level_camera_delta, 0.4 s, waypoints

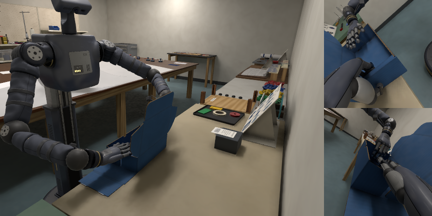R -170 538 771, 26 88 40, 63 -47 62, 30, tips 57 103 74, 27 143 97, 4 153 102, -18 145 98, -40 126 81. L -35 511 984, 0 100 0, 54 0 84, 17, tips 17 -44 118, 21 -73 125, 4 -79 124, -12 -80 121, -28 -84 109. Base. Camera 1347, 1 34 94, 100 -3 0

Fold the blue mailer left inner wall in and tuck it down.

R497516502498500500505t502495505i500501499m500500500r500500500l501496506 L499500495499500500483t502479492i500514497m500511499r500507500l500501500 B500500500
